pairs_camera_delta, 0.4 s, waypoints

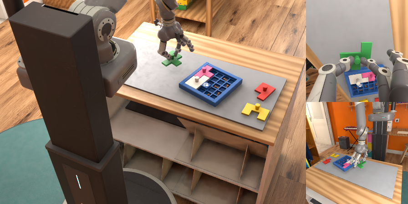R 90 -224 1769, 12 70 71, 80 -49 35, 13, tips 0 -19 175, 30 94 176, 0 17 177, -30 94 177. Camera 1170, -6 -72 -69

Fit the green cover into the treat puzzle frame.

position x=+147 y=+40 z=-55 rotation rx=-0.3 ry=-3.9 rz=-3.6 grip=-13 thumb thumb_x=+0 thumb_y=+17 thumb_z=-7 index index_x=+0 index_y=+0 index_z=+0 middle middle_x=+0 middle_y=-27 middle_z=-12 ring ring_x=+0 ring_y=+0 ring_z=+0
